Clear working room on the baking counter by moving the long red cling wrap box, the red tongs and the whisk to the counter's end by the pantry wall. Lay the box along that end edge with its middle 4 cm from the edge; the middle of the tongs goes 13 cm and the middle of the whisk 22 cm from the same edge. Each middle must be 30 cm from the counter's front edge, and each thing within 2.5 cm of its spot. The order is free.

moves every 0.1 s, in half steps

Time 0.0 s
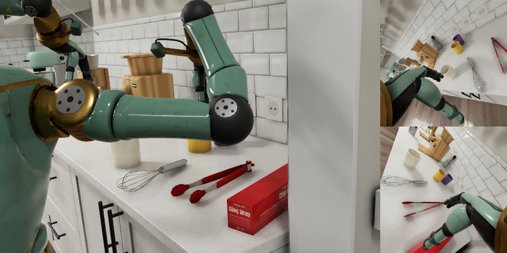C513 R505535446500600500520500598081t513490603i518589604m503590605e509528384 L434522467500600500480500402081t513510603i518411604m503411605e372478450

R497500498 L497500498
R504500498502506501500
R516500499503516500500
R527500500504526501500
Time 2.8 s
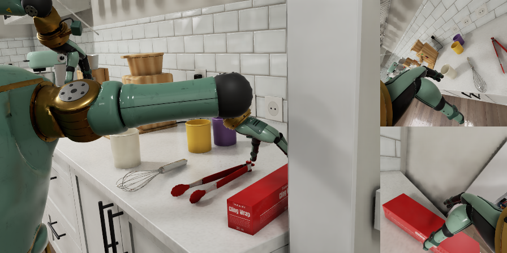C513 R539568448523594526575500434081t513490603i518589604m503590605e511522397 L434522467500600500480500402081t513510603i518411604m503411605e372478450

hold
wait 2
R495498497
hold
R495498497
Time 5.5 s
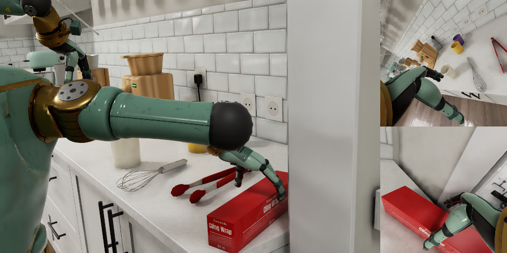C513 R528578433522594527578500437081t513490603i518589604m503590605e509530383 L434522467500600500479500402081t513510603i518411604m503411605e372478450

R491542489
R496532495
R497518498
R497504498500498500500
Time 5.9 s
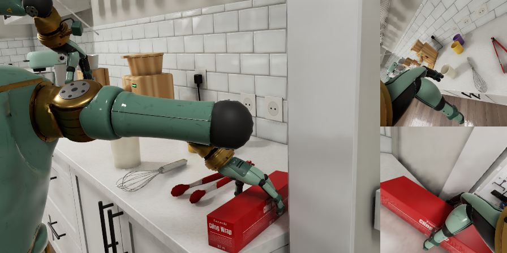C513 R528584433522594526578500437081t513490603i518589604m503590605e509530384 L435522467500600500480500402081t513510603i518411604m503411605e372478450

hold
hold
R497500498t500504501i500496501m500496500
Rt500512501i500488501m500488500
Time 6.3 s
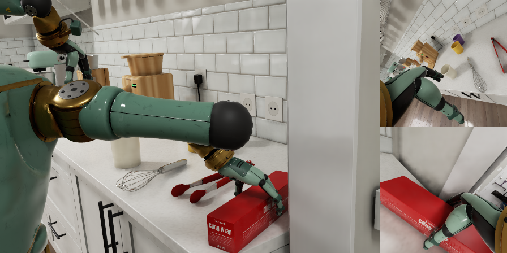C513 R528584433521594527578500438081t513492604i518586605m503587605e509530383 L434522467500600500480500402081t513510603i518411604m503411605e372478450

Ri500487501m500488500
Rt500512500i500489500m500488500
Rt500511500i500489500m500488500
R497498498t500504500i500498500m500495500
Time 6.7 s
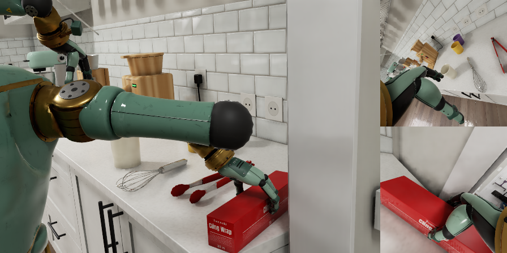C513 R528584433521594527578500438056t513504604i518573606m503573605e509530384 L435522467500600500479500402081t513510603i518411604m503411605e372478450

Rt500508500i500496500m500500499
Rt501518499i500492500m500498499
Rt501524498i500487499m500495499
Rt501521498
Rt501523497i499484498m500491499
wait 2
R497484498t502523497
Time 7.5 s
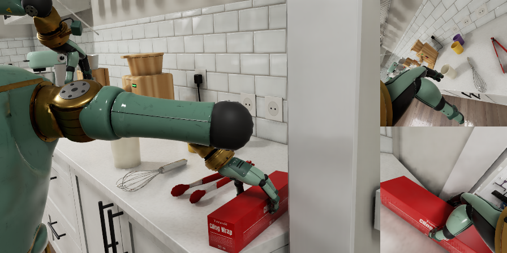C513 R528584433521594527578500438054t512506605i517573605m503573605e509530383 L435522467500600500479500402081t513510603i518411604m503411605e372478450

R497468498
R498454499
R498448499
R497466498
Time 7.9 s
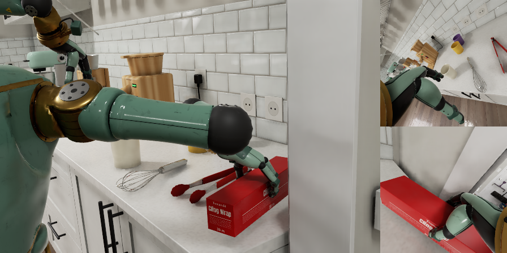C513 R528574433521594527578500438054t512506605i517573605m503573605e508531382 L434522467500600500480500402081t513510603i518411604m503411605e372478450

R497488498
hold
hold
hold
R520498509500508500500
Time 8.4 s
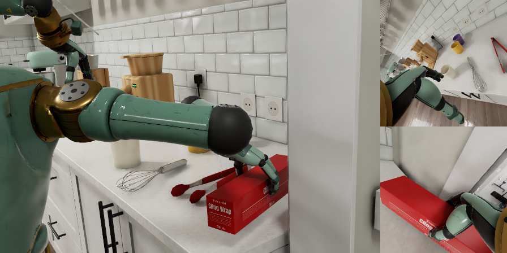C513 R529574433521594526578500437054t512506605i517573605m503573605e508531382 L435522467500600500479500402081t513510603i518411604m503411605e372478450

R544500521500516500500
R562502529500524500500
R575504533501530498500
R577508533501530498500
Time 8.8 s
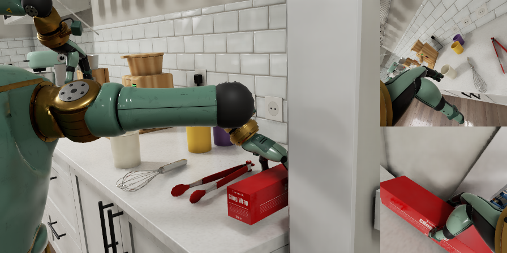C513 R544576440526594521564500423054t513506605i517573605m503573605e511525393 L435522467500600500479500402081t513510603i518411604m503411605e372478450

R571510531501528498500
R554518524501518498500
R536528515502508497500
R520530507
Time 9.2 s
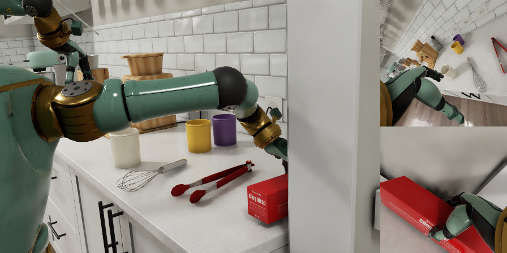C513 R555581446528594518555500416054t513506605i517573605m503573605e510520407 L435522467500600500480500402081t513510603i518411604m503411605e372478450

R509524501501502498500
R501512498
hold
hold
R495500497t501517499i500488500m500494500
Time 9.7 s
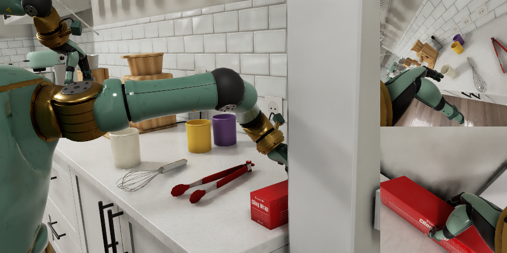C513 R556584446529594518554500416054t513506605i517573605m503573605e510521411 L434522467500600500479500402081t513510603i518411604m503411605e372478450

Rt500506500i500496500m500498500
Rt500499500i500501500m500501500
R497498498t500498500i500502500m500502500
Rt500497500i500503500m500503500
Rt500496500i500504500m500504500
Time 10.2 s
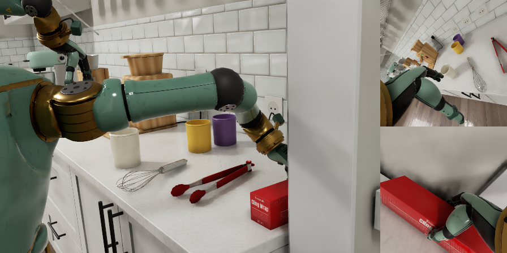C513 R556584446529594519554500416061t513503605i518576605m503576605e510521411 L434522467500600500480500402081t513510603i518411604m503411605e372478450

Rt500490500i500509500m500509500
Rt500492500
hold
hold
R495496497
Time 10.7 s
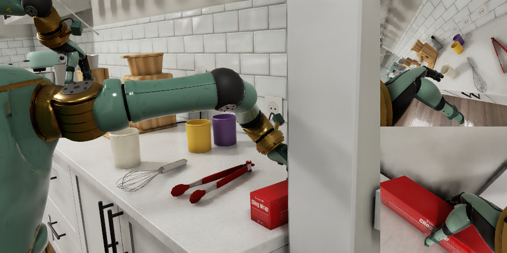C513 R556584446529594519554500416078t513494605i518585605m503584605e510521411 L434522467500600500480500402081t513510603i518411604m503411605e372478450

R494478498
R492456501
R480440511500498500500
R468436521499496502500e498486503
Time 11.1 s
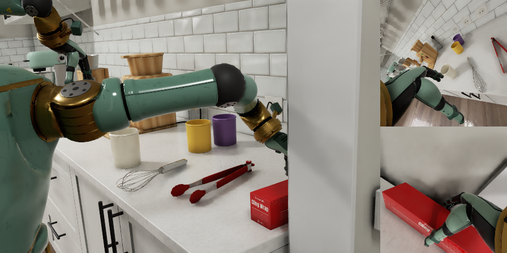C513 R555576447529594519555500416078t513494605i518585605m503584605e510519409 L435522467500600500480500402081t513510603i518411604m503411605e372478450

R447454536499496502500
R430480551497496500500
R421496559497494500500
R419502563499494502500
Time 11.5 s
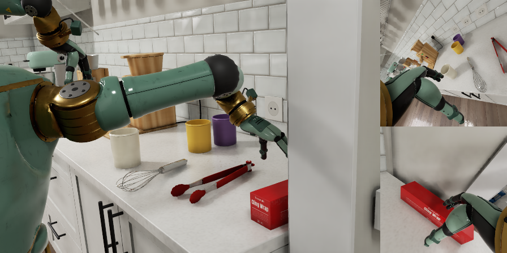C513 R541570458528594518558499418078t513494605i518585605m503584605e508515416 L434522467500600500480500402081t513510603i518411604m503411605e372478450

R418506560500494503500
R419508556500494503500
R422508555500494503500e468508563
R425510555500496503500
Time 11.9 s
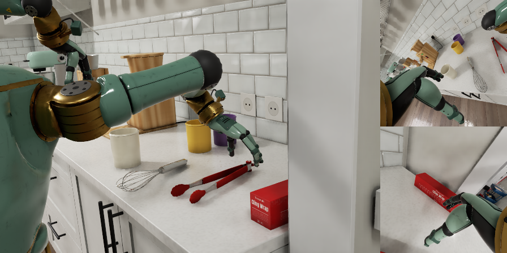C513 R524571471526595519561499421078t513494605i518585605m503584605e502514429 L434522467500600500480500402081t513510603i518411604m503411605e372478450

R431514549499496502500
R440514543499496502500
R450514536500496503500
R459512527
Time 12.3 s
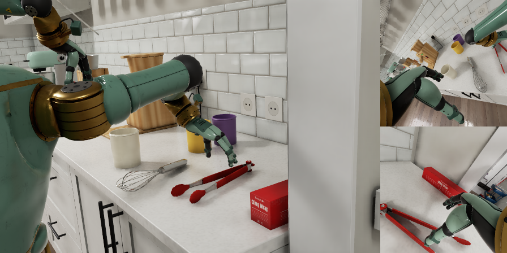C513 R511575481524595519563499423078t513494605i518585605m503584605e493516439 L434522467500600500480500402081t513510603i518411604m503411605e372478450

R476508513
hold
R498498496
hold
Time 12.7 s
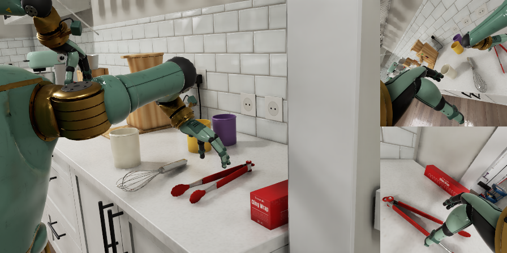C513 R509576483524595519564500423078t513494605i518585605m503584605e491517441 L434522467500600500480500402081t513510603i518411604m503411605e373478449

hold
hold
R497520498t500501500i500499500m500499500
R500540497t500506501i500495501m500497500
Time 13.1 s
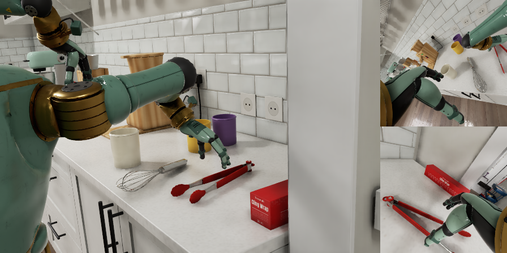C513 R509577483524595519564500423077t513495605i518584605m503584605e491518442 L434522467500600500479500402081t513510603i518411604m503411605e373478450

R500546497t500502500i500496500
R500544497t500505501i500496501e493536510
R498538496t500513501i500492501m500495500
R498530496t499500500i500499500m500499500
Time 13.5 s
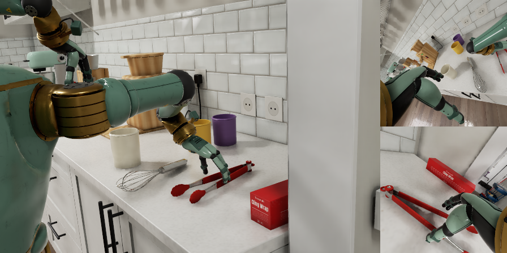C513 R509587483524595519564500423065t513502606i518578606m503581605e490524443 L435522467500600500480500402081t513510603i518411604m503411605e373478450

R495516497t500506500i500496500m500497500
Rt500493498i500505499m500502500
hold
R498498496
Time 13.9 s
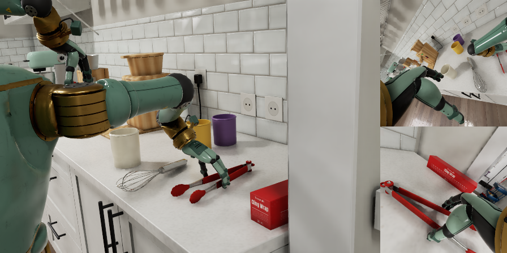C513 R509589483524595519564500423067t513501605i518579606m503580605e489525444 L434522467500600500479500402081t513510603i518411604m503411605e373478450

hold
Rt500499500
R498498496
hold
R498498496
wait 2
Rt500509500i500492500m500491500
Rt500512500i500489500m500488500
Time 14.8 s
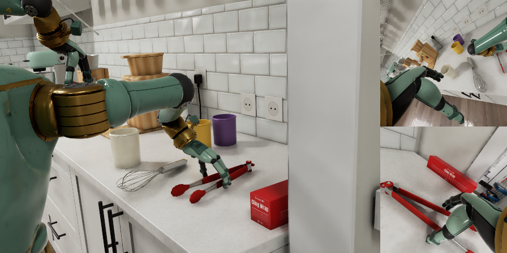C513 R509589483524595519564500423067t513500605i518579606m503579605e489525443 L434522467500600500480500402081t513510603i518411604m503411605e373478450

Rt500512500i500489500m500488500
Rt500511500i500489500m500488500
Rt500511500i500489500m500497500
Rt500498500i500488500m500502500
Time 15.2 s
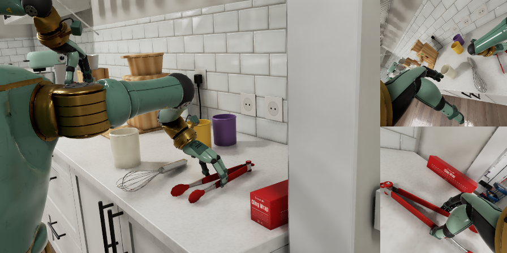C513 R509589483524595519564500423041t513512605i518565606m503567606e489525443 L435522467500600500479500402081t513510603i518411604m503411605e373478450

Rt500502499i500497499m500498499
Rt501513498i500493498m500494499
Rt502526494i500488496m500490498
Rt502527494i499485496m500491498
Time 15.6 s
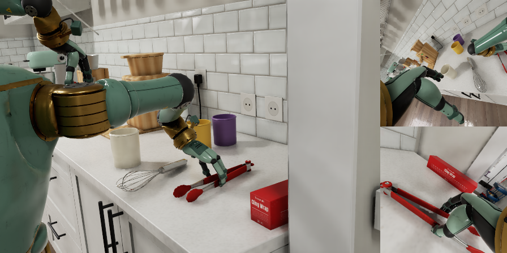C513 R509589483524595519564500423028t513520604i518559605m503562604e489525443 L434522467500600500480500402081t513510603i518411604m503411605e373478450

Rt502522493i499483495m500490498
Rt502514496i499484496m500491499
Rt501510497i500485495m501492499
R496496495t501505499i500489497m500496500
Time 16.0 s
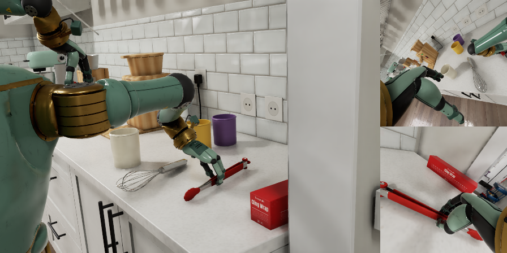C513 R509589483524595519564500423007t513531602i517550603m503553603e489525443 L434522467500600500479500402081t513510603i518411604m503411605e372478449

Rt501507498m500496500
Rt501510497
Rt501512496i500490497m500496499
hold
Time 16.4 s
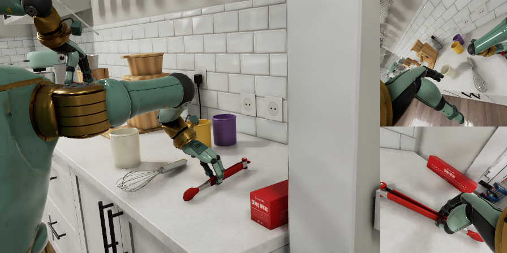C513 R509589483524595519564500423007t513530603i517548604m503551604e489525443 L434522467500600500480500402081t513510603i518411604m503411605e372478450

R496496495
R496484495t502513496m500495499
R497468498
R497454498
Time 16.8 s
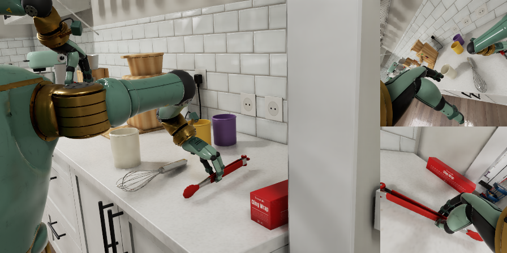C513 R509586483524595520564500423007t513529603i518548604m503550605e490523443 L435522467500600500479500402081t513510603i518411604m503411605e372478450

R496448495t502515495i499489496m501494497
R496464495
Rt502517494i499487496m501493497
Rt501516494
